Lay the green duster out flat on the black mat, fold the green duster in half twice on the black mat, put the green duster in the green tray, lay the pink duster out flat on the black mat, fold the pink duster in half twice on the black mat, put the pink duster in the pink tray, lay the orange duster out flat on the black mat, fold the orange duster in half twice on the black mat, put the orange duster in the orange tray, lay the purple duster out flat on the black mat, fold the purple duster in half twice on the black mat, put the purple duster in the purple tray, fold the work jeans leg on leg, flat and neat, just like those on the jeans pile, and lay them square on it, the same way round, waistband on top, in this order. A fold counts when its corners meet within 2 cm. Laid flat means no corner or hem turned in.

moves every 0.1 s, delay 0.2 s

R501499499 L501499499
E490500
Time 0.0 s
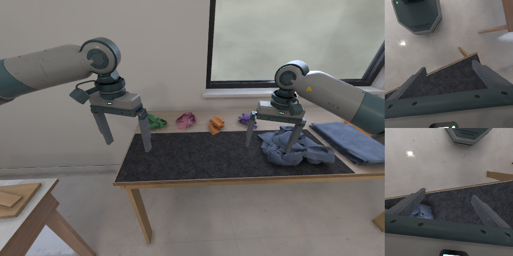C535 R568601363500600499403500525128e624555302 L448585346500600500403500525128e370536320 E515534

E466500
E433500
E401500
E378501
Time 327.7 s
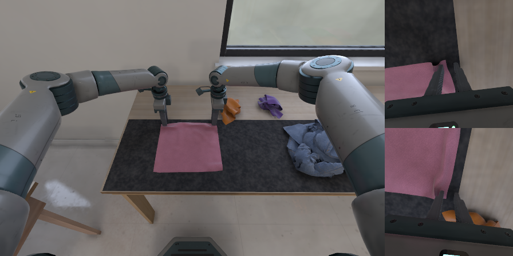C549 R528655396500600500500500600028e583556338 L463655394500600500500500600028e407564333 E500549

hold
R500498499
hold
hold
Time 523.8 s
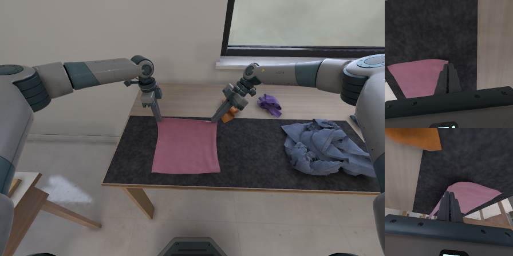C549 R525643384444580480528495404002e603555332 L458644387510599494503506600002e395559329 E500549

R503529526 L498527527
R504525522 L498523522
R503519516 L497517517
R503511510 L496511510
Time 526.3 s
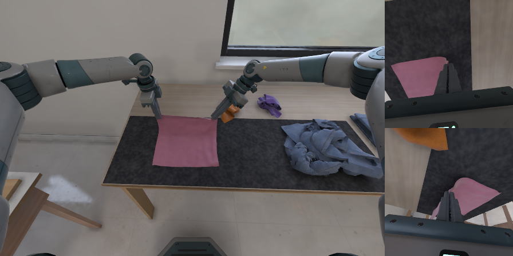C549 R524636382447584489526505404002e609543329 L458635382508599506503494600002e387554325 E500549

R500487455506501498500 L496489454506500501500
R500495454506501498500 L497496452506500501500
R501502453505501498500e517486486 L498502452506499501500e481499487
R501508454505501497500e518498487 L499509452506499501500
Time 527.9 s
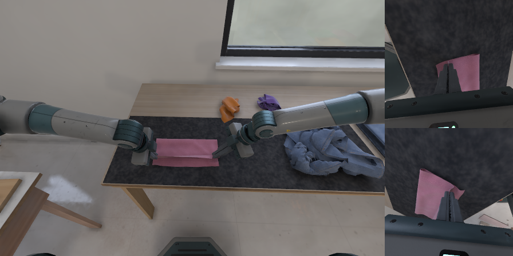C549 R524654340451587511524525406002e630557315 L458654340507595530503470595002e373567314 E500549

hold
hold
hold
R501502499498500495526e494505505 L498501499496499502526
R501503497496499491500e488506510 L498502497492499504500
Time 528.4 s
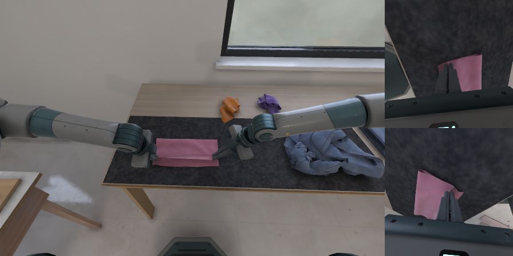C549 R524654340451587511524525406002e631558315 L458655340507595530503469595002e373568314 E500549

R499503494493498487500 L500502496486499505500
R498503492490498484500 L500502494482499506500
R498503489488497483500 L501502490479499504500
R499503485488497482500 L502501487478499503500
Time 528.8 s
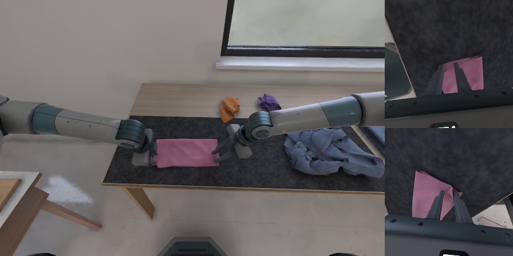C549 R524655339459591506527519405028e625557319 L458656339503598521503479598028e376565317 E500549

R499502481489497485500 L502500483481500501500e511494508
R500501479492498488500 L501499481485500501500
R501501479495499493500 L500498479
R501501479 L500499479495500500500
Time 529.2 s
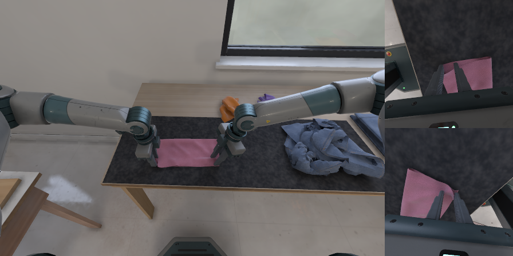C549 R524656334476597494531502405028e615554326 L458657335500600499502501600028e380563320 E500549

R500500483 L501500482
R499499486 L500500486
L500500491
hold
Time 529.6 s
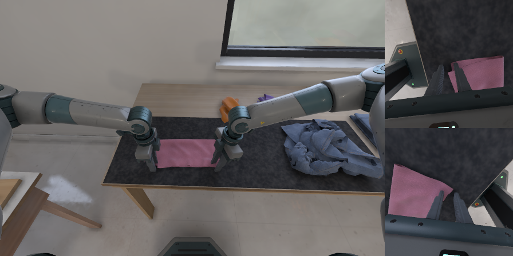C549 R524657329480598491532497405028e613554327 L458657329500600493502507600028e379564320 E500549

hold
hold
hold
R501494499501496499500 L499495499501500500500
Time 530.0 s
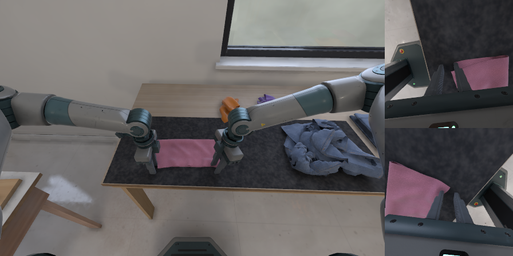C549 R524657327481598491532497405028e613554327 L458657328500600493502507600028e379565319 E500549

R501488500503492497500 L498491499503500500500
R502481500505487495500 L498485500504500500500
R503477501506483494500e486475507 L498481500505500500500
R504477502506480494500 L499479500505500500500
R505477503505478495500 L500479501504500500500
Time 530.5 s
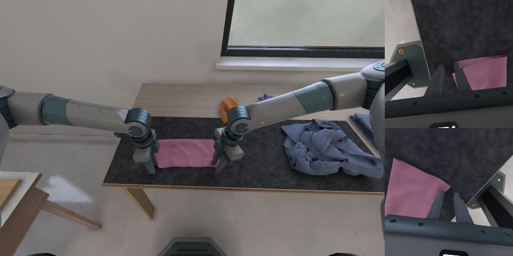C549 R525653327484598492540499408028e611550328 L458654328500600496502504600028e377563319 E500549

R507478505504477496500 L501480502
R509479507503477497500 L501481505e502486502
R510480508503477497500 L501482507
R511481510504477497500 L501483509
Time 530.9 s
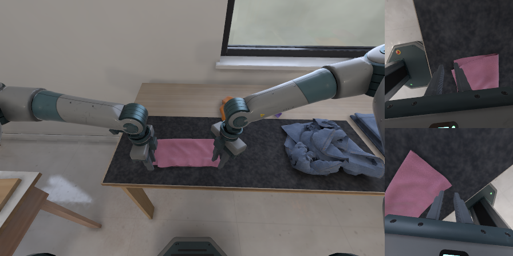C549 R527646329491599495561501421028e609542329 L458647329500600500502500600028e377558318 E500549

R512483512504477497500e499482498 L502484511
R513485514504477496500 L503484513
R515487516504477496500 L503485517
R516489516503478496500 L503485519
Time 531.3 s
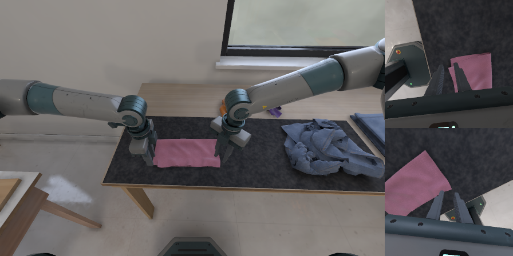C549 R530640333495600497579502438028e609536328 L458643332500600500502500600028e377555319 E500549

R514490514503481497500 L501488517
R511493511502486498500 L500491512
R507495506501491499500 L500494507
hold
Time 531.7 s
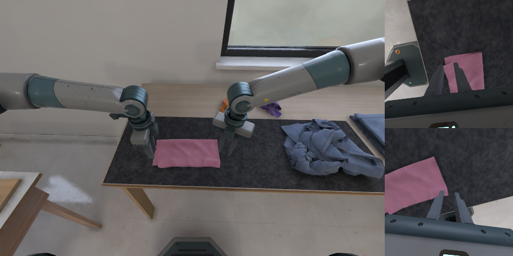C549 R534638338499600500591501458028e610533327 L459639337500600500502500600028e378552320 E500549

hold
hold
hold
hold
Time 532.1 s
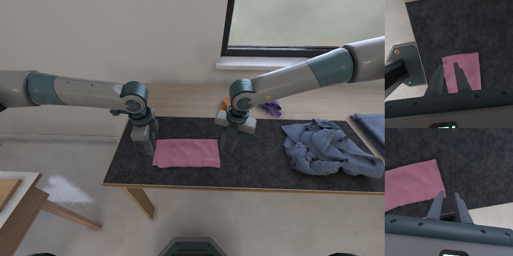C549 R536637339500600500593500464028e611533327 L459638339500600500502500600028e378552320 E500549

L502505498500500500472
L505512496
L509520495
L511526493
L513528493
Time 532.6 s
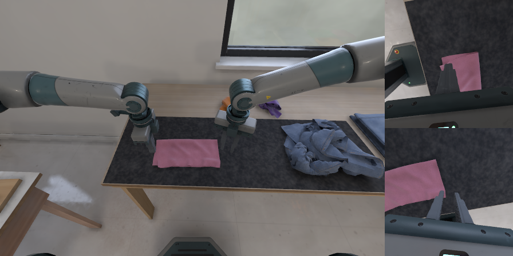C549 R536637339500600500593500464028e611533327 L459640338500600500502500600000e380554321 E500549

L513527493
L511523494
L508517494
L505510495
